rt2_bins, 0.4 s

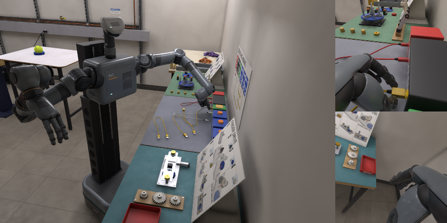R 370 -525 316, 0 0 -100, 100 0 0, 96, tips 17 -13 122, 29 106 123, 6 107 125, -18 107 121. L 437 558 46, 37 44 -82, 84 -54 8, 2, tips 13 -35 122, 25 -64 126, 6 -45 63, -14 -43 56. Base. Camera 1129 -825 789, -54 70 -46, 78 63 4

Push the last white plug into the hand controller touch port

0 128 128 128 128 128 128 0 128 128 128 128 128 128 128 128 128 128 128 128 112 120 149 128 128 128 223 130 134 130 128 125 127 128 129 135 128 130 135 128 128 128
